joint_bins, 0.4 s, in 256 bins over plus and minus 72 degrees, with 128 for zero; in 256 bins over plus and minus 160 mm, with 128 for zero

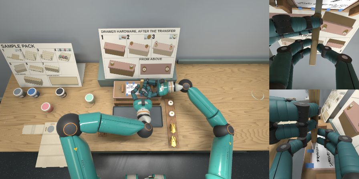R joints 96 50 -45 80 136 -52 30, 607 43 175, 0 98 -19, 100 0 0, 8, tips 0 -13 144, 12 12 144, -12 12 145. L joints 150 52 -104 124 -145 90 -155, 600 45 226, 98 4 -20, -3 100 2, 10, tips 0 14 145, 12 -13 146, -12 -14 145. Torso joints 333. Base. Camera 248 78 956, 42 0 -91, 0 -100 0

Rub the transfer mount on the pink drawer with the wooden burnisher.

124 135 132 129 132 122 125 0 128 128 128 128 128 128 128 128 128 128 117 131 119 132 130 128 0 128 128 128 128 128 128 128 128 128 127 128 128 128
